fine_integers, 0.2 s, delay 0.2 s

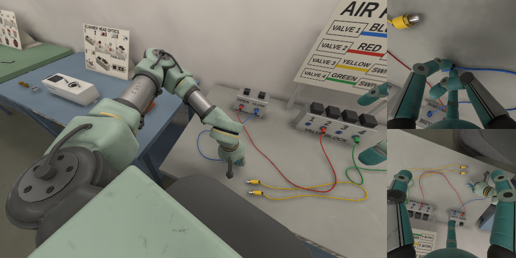R 363 -121 385, 0 0 -100, 0 100 0, 142, tips 0 -82 147, 71 41 147, -71 41 147. L 412 80 17, 28 -19 -94, -77 54 -34, 18, tips 0 -28 102, 11 -1 144, -12 -2 144. Base. Head 36 49. Camera 88 46 541, 52 39 -76, 59 -80 0
36318,-12131,38498,-42,-31386,-20,14210,0,-8184,14667,7074,4076,14673,-7074,4076,14674,41150,8006,1704,-13657,26076,-4590,1822,0,-2791,10212,1135,-140,14360,-1182,-200,14351,0,0,0,6368,8602

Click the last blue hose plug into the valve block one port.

36307,-12132,38501,-41,-31380,-29,14210,0,-8180,14669,7073,4070,14675,-7073,4070,14675,41285,8242,3544,-13890,25947,-4546,368,0,-2786,10155,-564,72,13455,511,144,13376,-2,2,1,6366,8602
